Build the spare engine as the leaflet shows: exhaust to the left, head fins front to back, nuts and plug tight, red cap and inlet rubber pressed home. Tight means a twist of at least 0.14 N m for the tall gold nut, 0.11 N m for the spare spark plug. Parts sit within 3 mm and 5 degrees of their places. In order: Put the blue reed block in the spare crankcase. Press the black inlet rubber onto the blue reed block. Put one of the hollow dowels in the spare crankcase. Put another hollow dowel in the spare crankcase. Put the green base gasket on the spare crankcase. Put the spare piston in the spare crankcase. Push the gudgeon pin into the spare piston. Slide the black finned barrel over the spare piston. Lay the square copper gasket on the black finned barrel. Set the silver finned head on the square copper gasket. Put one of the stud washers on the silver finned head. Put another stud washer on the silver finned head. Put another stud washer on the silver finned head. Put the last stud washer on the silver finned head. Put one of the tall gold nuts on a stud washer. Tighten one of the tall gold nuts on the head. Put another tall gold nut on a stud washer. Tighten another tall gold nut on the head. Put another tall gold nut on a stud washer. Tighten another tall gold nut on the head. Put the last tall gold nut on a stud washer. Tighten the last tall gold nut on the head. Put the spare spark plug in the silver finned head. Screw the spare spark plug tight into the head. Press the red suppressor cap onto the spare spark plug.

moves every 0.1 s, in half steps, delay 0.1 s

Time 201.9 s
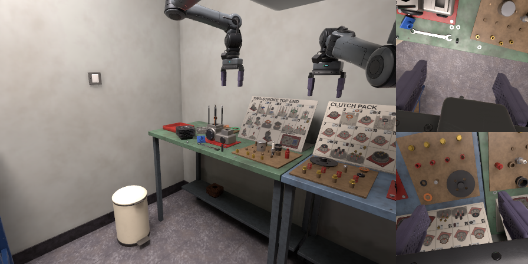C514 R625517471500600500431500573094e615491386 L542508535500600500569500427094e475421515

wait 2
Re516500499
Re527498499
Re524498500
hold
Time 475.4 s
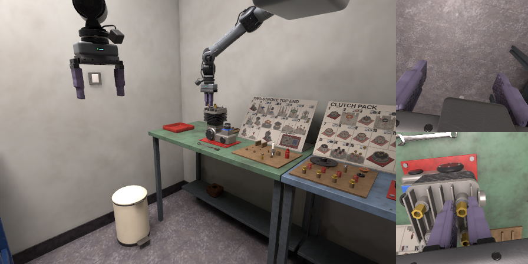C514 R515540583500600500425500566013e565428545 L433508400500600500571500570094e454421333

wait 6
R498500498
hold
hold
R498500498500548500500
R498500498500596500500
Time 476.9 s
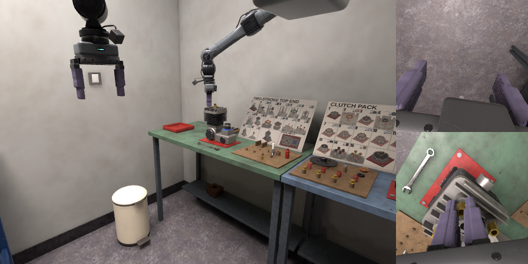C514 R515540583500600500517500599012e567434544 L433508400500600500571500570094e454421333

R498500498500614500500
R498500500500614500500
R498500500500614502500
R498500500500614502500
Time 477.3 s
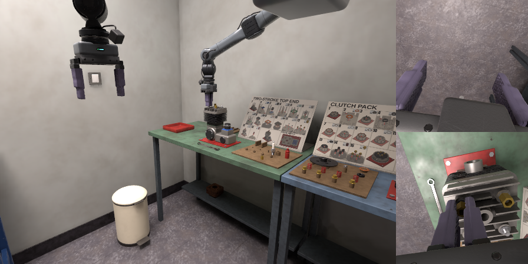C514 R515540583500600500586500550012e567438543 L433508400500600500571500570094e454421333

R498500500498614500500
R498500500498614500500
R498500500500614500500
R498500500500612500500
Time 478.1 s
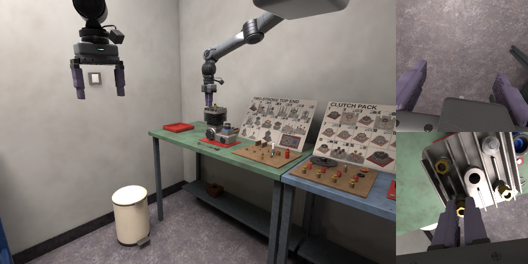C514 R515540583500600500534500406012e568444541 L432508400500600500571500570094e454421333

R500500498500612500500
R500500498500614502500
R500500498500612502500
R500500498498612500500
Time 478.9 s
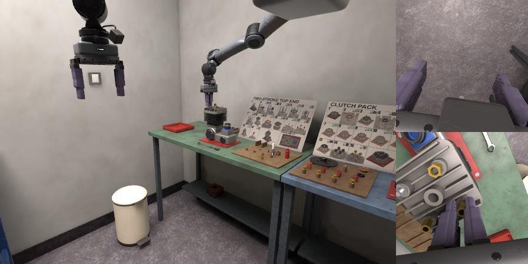C514 R515540583500600501405500469012e570448540 L433508400500600500571500570094e454421333

R498500498498460502500
R498500498500408500500
R500500500502388500500
R502498502500386500500
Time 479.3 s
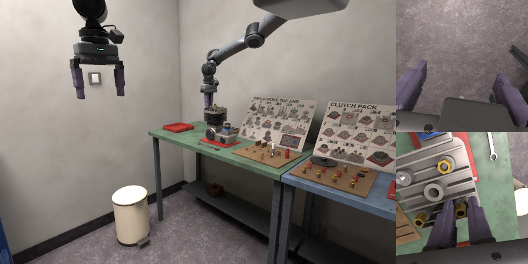C514 R515541582499600500435500424019e570447540 L432508400500600500571500570094e454421333

R502498500500386500500
R498500500500386500500
R502502500500386500500
R498498500500386500500
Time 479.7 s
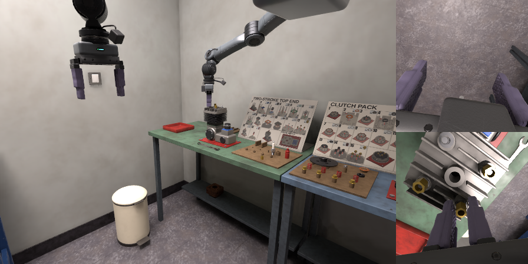C514 R515541583499600500518500402019e568445541 L433508400500600500571500570094e454421333

R500500500500386500500e494482501
R500500500500388500500
R500500500502388500500
R500500500500386500500
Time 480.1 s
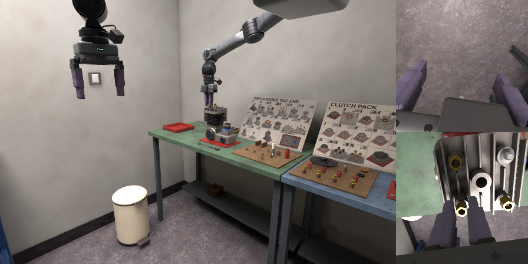C514 R515541582500600500587500451019e568442541 L432508400500600500571500570094e454421334

R502500500500386500500
R498498502500386500500
R502500500500386500500
R498500500500388502500
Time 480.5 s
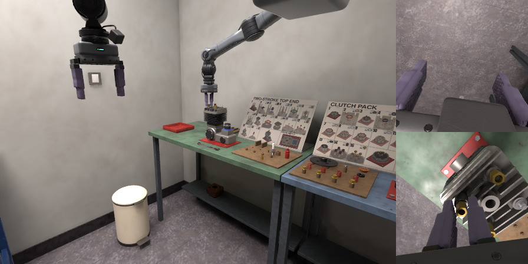C514 R515540583500600499593500536019e567439542 L433508400500600500571500570094e454421334

R500500500500388500500
R500500500502386500500
R500500500502386500500
R502500502500388500500
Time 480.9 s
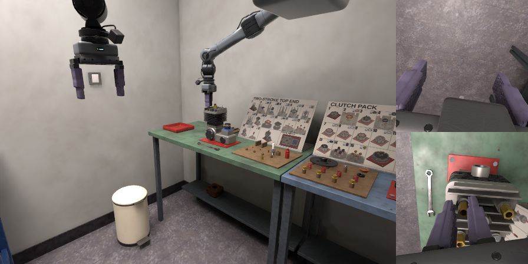C514 R515541583500600500532500595019e567435544 L433508400500600500571500570094e454421333

R498500500500388500500
R498498500500386500500
R502500500500386500500
R500500500500394500481
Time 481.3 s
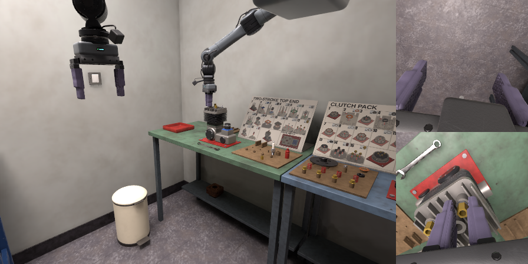C514 R515541583500600500447500585019e566430545 L433508400500600500571500570094e454421334

R500500500500436500500
hold
R500500500500498500500
hold
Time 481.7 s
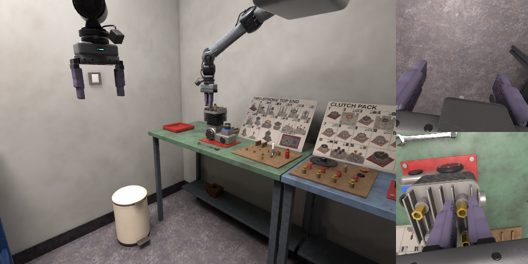C514 R515541583500600500425500566013e565429545 L433508400500600500571500570094e454421334

hold
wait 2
R500500500500548500500
R500500500500598500500
R500500500500612500500
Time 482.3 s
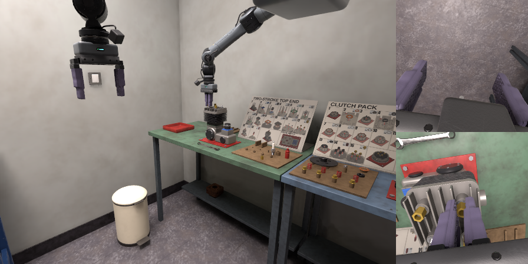C514 R515541583500600500445500583012e566431544 L433508400500600500571500570094e454421334

R500500500500612500500
R500500498500612500500
R500500498500612500500
R500500498500612502500
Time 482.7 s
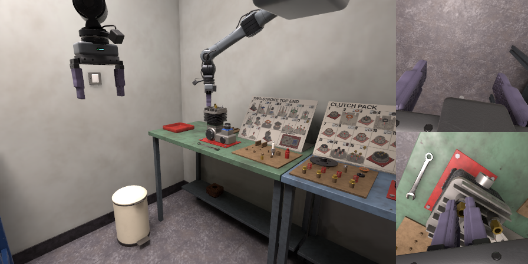C514 R515541583500600500528500596012e566436543 L433508400500600500571500570094e454421334

R500500498500614502500
R500500498498612500500
R500500498498612500500
R498500498498612500500
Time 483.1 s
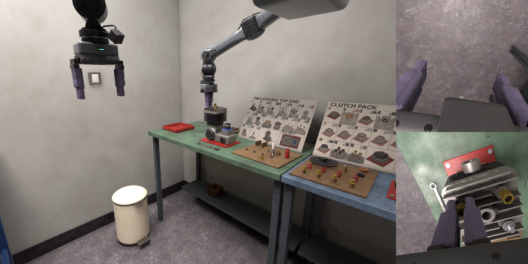C514 R515541583500600500592500540012e567439542 L433508400500600500571500570094e454421334

R498500498498612500500
R498500498500612500500
R498500498500612500500
R498500498500612500500
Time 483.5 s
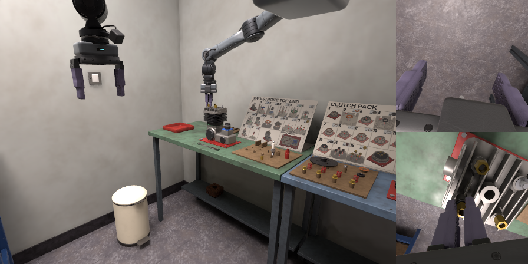C514 R515541583500600500590500456012e567442541 L433508400500600500571500570094e454421334

R498500498500612502500
R498500498500612502500
R498500498498612500500
R498500498498614500500
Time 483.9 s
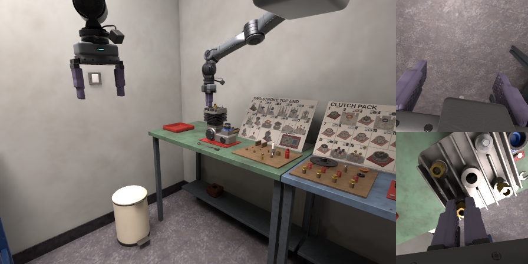C514 R515541583500600500524500403012e568444540 L433508400500600500571500570094e454421334

R498500498500614502500
R498500498500612502500
R498500500500612502500
R498500500500612500500
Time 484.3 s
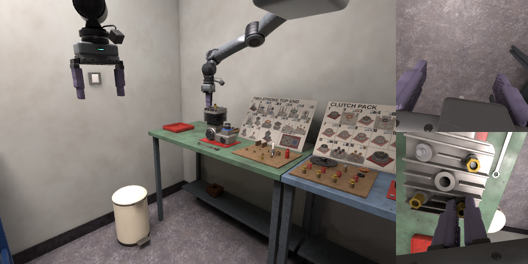C514 R515541583500600500441500420012e570447540 L433508400500600500571500570094e454421334

R498500500500606500514
R498500500500570502507
R498500500500520502500
R498500500500460500500
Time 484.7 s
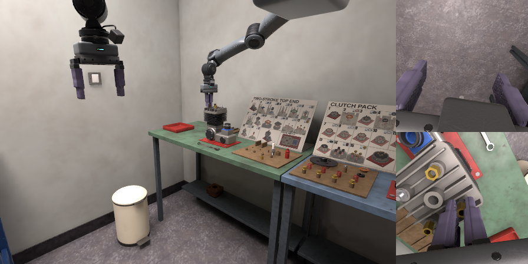C514 R515541583500600500405500470013e571449540 L433508400500600500571500570094e454421334

R500500500500410500500
R500500500500390500500
R502500500500386500500
R500500500500386500500
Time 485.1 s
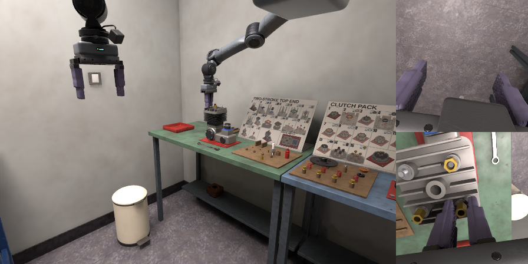C514 R515541582500600500444500417019e570447540 L433508400500600500571500570094e454421334

R500500500500386500500
R500500500500386500500
R500498502500386500500
R500498500500388500500e489484504
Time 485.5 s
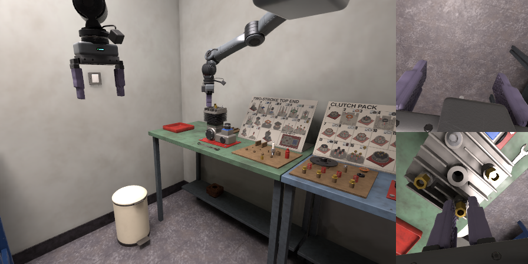C514 R515541583500600500528500404019e568444541 L433508400500600500571500570094e454421334

R500500500500386500500
R500500500500386500500
R500500500500386500500
R500500500500386500500
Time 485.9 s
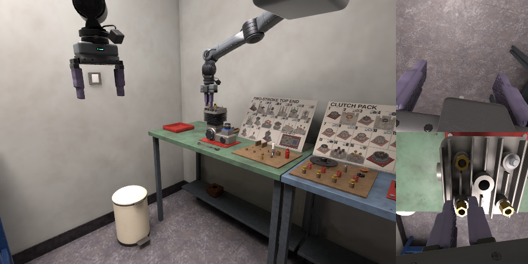C514 R515541583500600499592500461019e567441541 L433508400500600500571500570094e454421334

R500500500500386500500
R500500500500388500500
R500500500500388500500
R498500500502386502500
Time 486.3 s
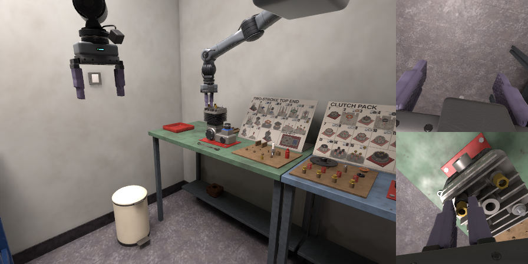C514 R515541583500600499589500546019e566439542 L433508400500600500571500570094e454421334

R500500500500386502500
R502500502500388500500
R498500500500388500500
R500500500500386500500
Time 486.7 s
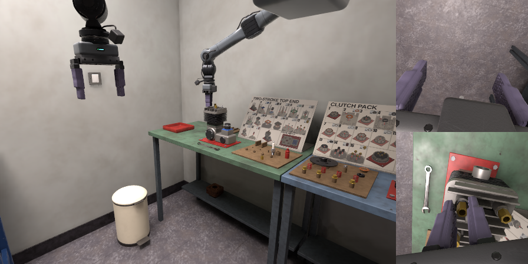C514 R515541583500600500521500598019e566435543 L432508400500600500571500570094e454421334

R500500500502386500500
R500498500502388500500
R500498500500396500481
R500500500498434500500
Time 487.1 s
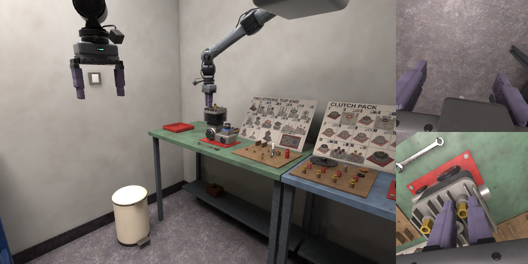C514 R515541582500600500439500579019e566430545 L433508400500600500571500570094e454421334

hold
hold
hold
hold
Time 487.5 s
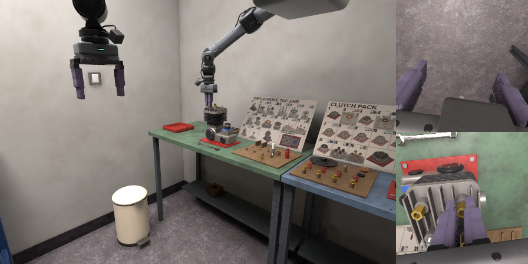C514 R515541583500600500425500566012e565430544 L433508400500600500571500570094e454421334

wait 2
R500500500500548500500
R500500500500596500500
R500500500500612500500
R500500500500612500500
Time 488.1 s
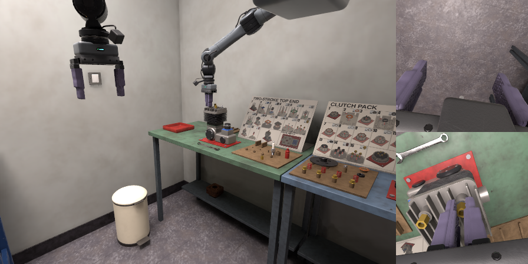C514 R515541583500600500464500593012e566433544 L433508400500600500571500570094e454421334

R500500498500612500500
R500500498500612500500
R500500498500614500500
R500500498500612500500
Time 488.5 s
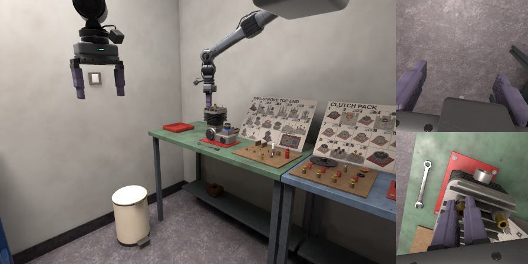C514 R515541583500600500548500588012e566437543 L433508400500600500571500570094e454421334

R500500498500612500500
R500500498500612500500
R498500498500612500500
R498500498500612502500
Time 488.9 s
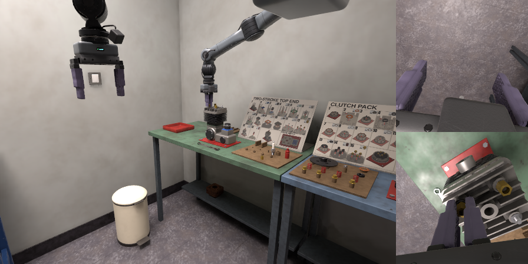C514 R515541583500600500598500520012e566441541 L432508400500600500571500570094e454421334

R498500498500614502500
R498500498498614500500
R498500498498612500500
R498500498500612502500
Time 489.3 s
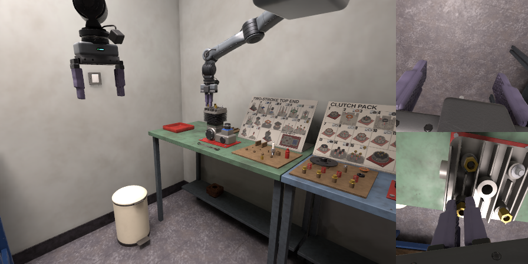C514 R515541583500600500578500437012e567443540 L433508400500600500571500570094e454421334

R498500498500612502500
R498500498500612500500
R498500498498612500500
R498500498498612502500
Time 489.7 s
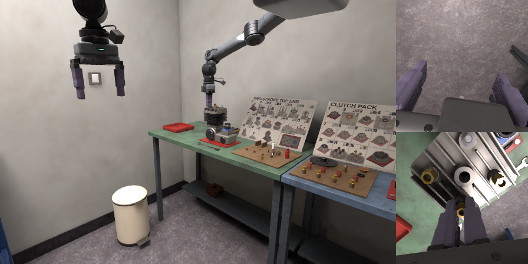C514 R515541583500600500502500400012e568445540 L433508400500600500571500570094e454421334

R498500498500612502500
R498500500500612500500
R498500500500612500500
R498500500500606500515e502504498
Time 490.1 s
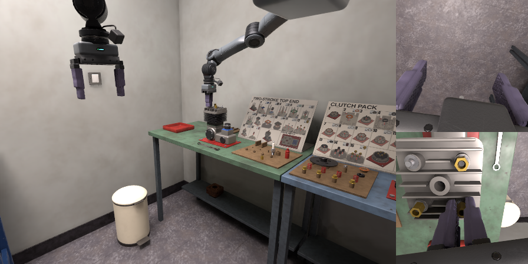C514 R515541583500600500425500434012e570448540 L433508400500600500571500570094e454421334

R498500500500570500507
R498500500500522502500
R498500500500460502500
R502500500500408500500
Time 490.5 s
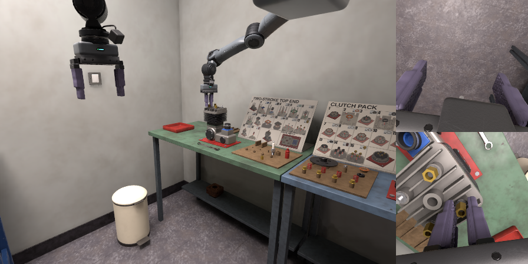C514 R515541583499600500406499465019e570448540 L433508400500600500571500570094e454421333

R500500500500390500500
R500500500500386500500
R500500500500386500500
R500500500500386500500
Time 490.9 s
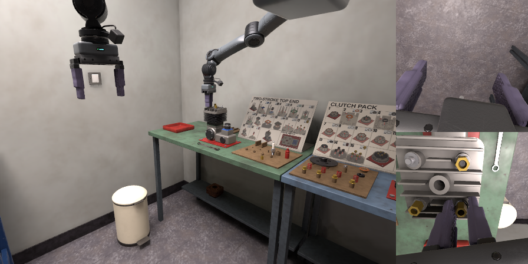C514 R515541582500600500464499407019e568446540 L433508400500600500571500570094e454421334

R500498500502386500500
R500500500502386500500
R502500500500386500500
R498498500500388500500
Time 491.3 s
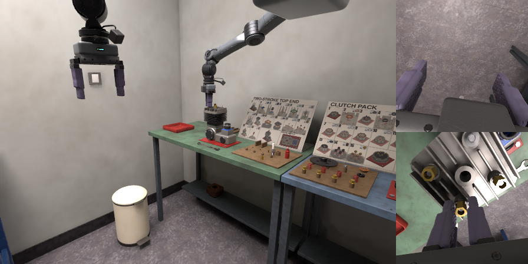C514 R515541582500600500549500413019e568444541 L433508400500600500571500570094e454421334

R500500500500388500500
R500502500500386500500
R500500502500386500500
R500498500500386500500
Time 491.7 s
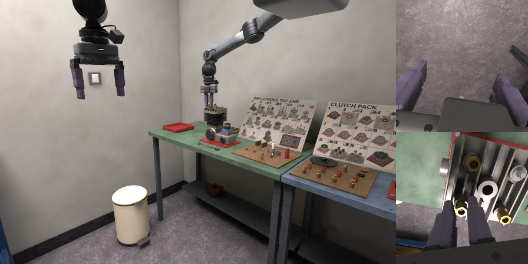C514 R515541583500600499598500482019e566441541 L433508400500600500571500570094e454421334

R500498500502388500500
R500500500502388500500e502480513
R500500500500386500500
R500500500500386500500
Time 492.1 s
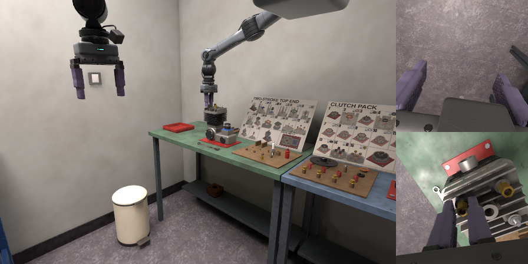C514 R515541582500600500577500564019e567437543 L433508400500600500571500570094e454421334

R500502500500386500500
R500500502500388500500
R500498500500388500500
R500498500500386500500
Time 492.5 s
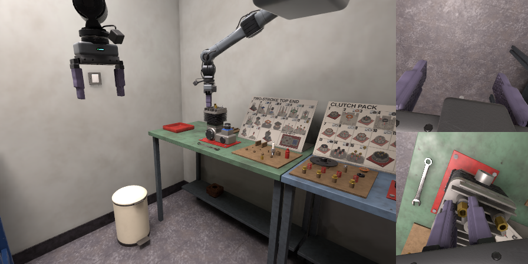C514 R515541583500600500500500600019e566433544 L433508400500600500571500570094e454421334

R500500500500386500500
R500500500500396500481
R500500500500436500500
hold
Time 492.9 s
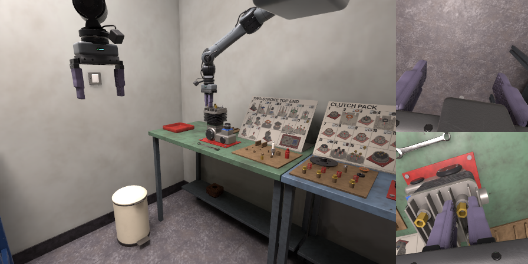C514 R515541583500600500428500569019e565429544 L433508400500600500571500570094e454421334

R498500500500498500500
R500500500
hold
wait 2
R500500500500546500500
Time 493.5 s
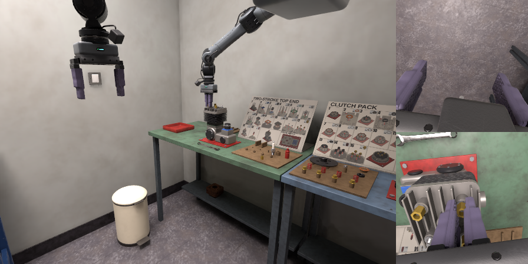C514 R515541583500600500425500566012e565429544 L433508400500600500571500570094e454421334

R500500500500592500500
R500500500500606500500
R500500500500606502500
R500500498500608502500
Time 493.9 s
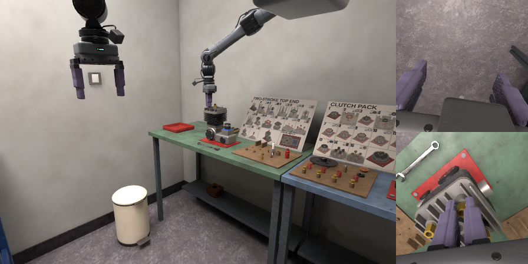C514 R515541583500600500492500600012e566433544 L432508400500600500571500570094e454421334

R500500498500608500500
R500500498498608500500
R500500498498608500500
R500500498500606500500
